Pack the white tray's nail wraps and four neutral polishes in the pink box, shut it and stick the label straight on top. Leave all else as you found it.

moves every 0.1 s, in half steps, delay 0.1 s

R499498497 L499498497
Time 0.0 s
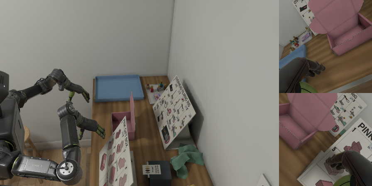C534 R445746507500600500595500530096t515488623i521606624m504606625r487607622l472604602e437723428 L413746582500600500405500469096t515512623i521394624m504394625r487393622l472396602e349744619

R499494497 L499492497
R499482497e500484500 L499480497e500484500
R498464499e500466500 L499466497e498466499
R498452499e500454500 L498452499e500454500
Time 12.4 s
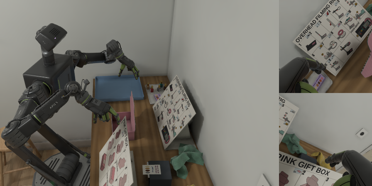C534 R469705489521598495596479480096t515488623i523606624m506606625r490540566l479539560e382693451 L488723625500600500402500520096t515512623i523394624m506394625r490460566l479461560e451721690

hold
hold
hold
L535520518504492499500t500499500i500502501e487486520
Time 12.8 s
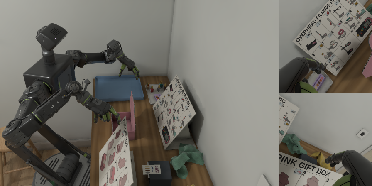C534 R470705490521598495596479481096t515488623i523606624m506606625r490540566l479539560e382693451 L489723625500600500402500520096t515512623i523394624m506394625r490460566l479461560e451721690

L572544537506482499500t500492502i500507502m500504500r500500499l500500499e478476531
L585552547506478499500t500496501i500504501m500505500r500499500l500499500e485488520
L585550549508480499500t500492502i500503501m500502500r500500499l500499500e494506503
L583550547508480499500t500480503i500508502m500508501r500500498l500500499
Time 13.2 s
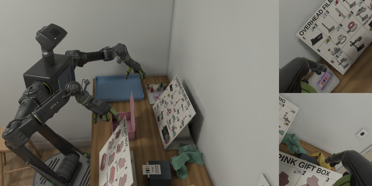C534 R470705489521598495596479481096t515488623i523606624m506606625r490540566l479539560e382693451 L504732633499600504400499507093t515507624i523400626m506398625r490460566l479461559e448719693

L581552546508480499500t500496500i500504500m500505500r500501500l500501500
L579552544508480499500i501500499m500504500r500500501
L580550542508478497500t500506498i501498498m500504499
L580552538508478497500t500500499i500501499
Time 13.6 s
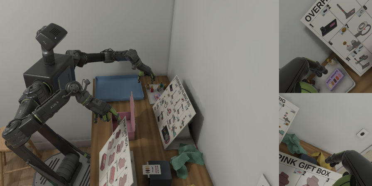C534 R470705489521598495596479481096t515488623i523606624m506606625r490540566l479539560e382693451 L522744643497599510400498492082t515500625i524403626m506403626r490460566l479461559e451722689

L584552537510480499500t500497500i500504500m500505500
L586552541510480499500t500496500i500505500m500504500
L580546542508480497500t500496500i500502500
L550528528506488497500t500484500i499507501m500508500r500500498l500499498
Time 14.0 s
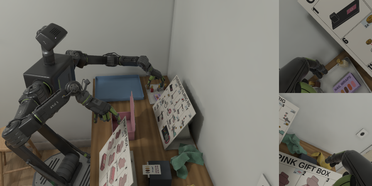C534 R470705489521598495596479480096t515488623i523606624m506606625r490540566l479539560e382693451 L541756652495599515403499477074t515497625i524408626m506409625r490460566l479461559e457725679

Lt500501500i500501500m500501500r499500500l500499500
Lt500504499i500501499m501499500r500500501l500500501
Lt500507499r500500501
Li500499500m500498500
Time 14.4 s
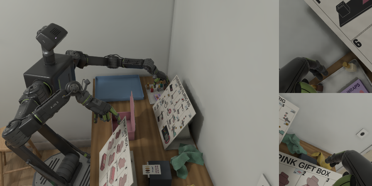C534 R470705489521598495596479481096t515488623i523606624m506606625r490540566l479539560e382693451 L545758654495598517404500473070t515495624i523410625m506411625r490460566l478461559e458725678

Lt500501500
L500512500
L498536502
L496552503
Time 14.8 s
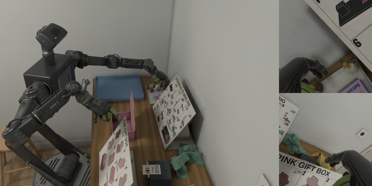C534 R470705489521598495596479481096t515488623i523606624m506606625r490540566l479539560e382693451 L545760654495598517404500473072t515497624i524409625m506410625r490460566l478461560e458727678

L496554501500502500500e490516503
L496550501
L497546504
L496546503
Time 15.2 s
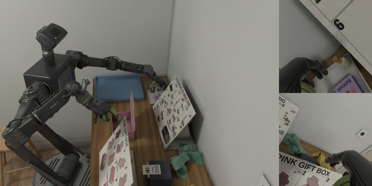C534 R470705489521598495596479481096t515488623i523606624m506606625r490540566l479539560e382693451 L545773655495598517403500474072t515497624i523409626m506410625r490460566l478461560e456731678

L498544500
L498536498
L498522498
L498512498
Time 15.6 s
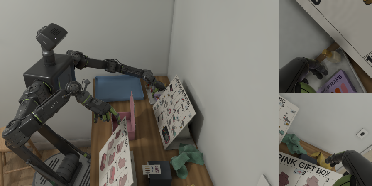C534 R470705489521598495596479481096t515488623i523606624m506606625r490540566l479539560e382693451 L544782655495598517403500474072t515497624i523409626m506410625r490460566l478461560e455734677

hold
hold
Lt500493500i500505500m500506500
Lt500487500i500511500m500512500
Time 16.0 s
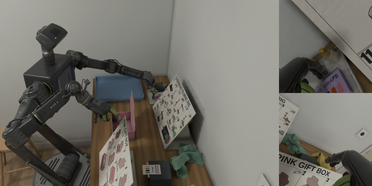C534 R470705489521598495596479481096t515488623i523606624m506606625r490540566l479539560e382693451 L544783654495598517403500474072t515497624i523409626m506410625r490460566l478461560e455734677

Lt500487500i500511500m500512500
Lt500488500i500511500m500512500
Lt500490500i500512500m500511500
Lt500499500i500500499m500501500
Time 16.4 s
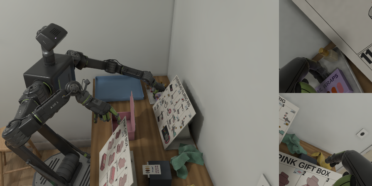C534 R470705489521598495596479481096t515488623i523606624m506606625r490540566l479539560e382693451 L544783654495598517403500474047t515484624i524422626m506423626r490460566l478461560e455734677

Lt501493499i500500499m500501499r500500498l501500498
Lt501486498i499502499m500503498r500500497
L498496500i499505500m500506498r500500497l501499497
L498480500t501486498i499509499m500509498r500500497
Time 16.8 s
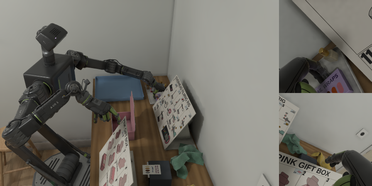C534 R470705489521598495596479481096t515488623i523606624m506606625r490540566l479539560e382693451 L544783654495598517403500474046t515483624i523422625m506422625r490460564l479461558e455734677

L498458498r500500497l501500497
L498438498t500486498m500509498r500500497l500500498
L497424496r500500497l500500498
L497418496i500507499r500499497l500500498
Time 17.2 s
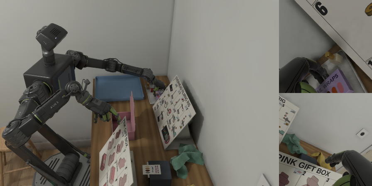C534 R470705489521598495596479481096t515488623i523606624m506606625r490540566l479539560e382693451 L544773654495598517403500474045t515483624i523423625m506423625r490460561l479460555e456730678

L497422494e512468502
L497452496r500499498l500499498
L498482500
L498498500
